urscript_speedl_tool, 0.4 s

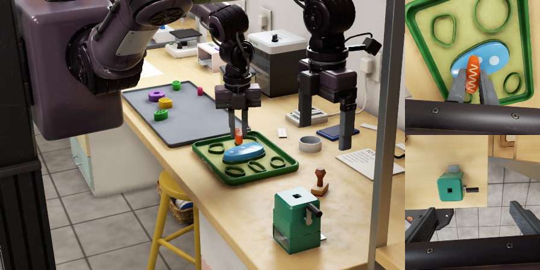R 198 450 1051, 0 100 0, 42 0 -91, 110. L 65 633 1493, 0 100 0, 100 0 2, 18. Base. Camera 713, -2 39 92, 100 4 0

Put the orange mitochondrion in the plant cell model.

speedl(in_tool([0.000, 0.000, 0.000, 0.00, 0.00, 0.00]), a=5) # right
rq_move(0) # right
speedl(in_tool([-0.111, 0.063, 0.005, 0.00, 0.00, -0.72]), a=5) # left
rq_move(234) # left
set_base([0.000, 0.000, 0.000])
